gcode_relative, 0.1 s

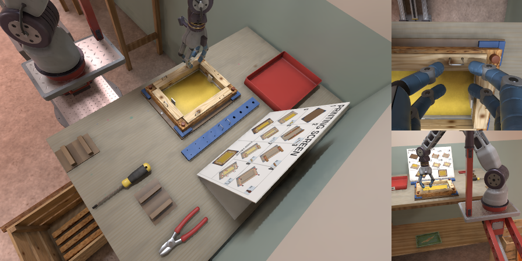R 607 412 916, -1 0 -100, -3 100 0, 33, tips 18 -25 147, 18 24 147, -18 24 147, -18 -25 147. Base. Camera 1036 -15 1505, -27 35 -90, 65 75 10

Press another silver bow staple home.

G91 G1 X-0.1 Y-0.3 Z0.3 A0.0 B-0.2 C-0.2 S32.8
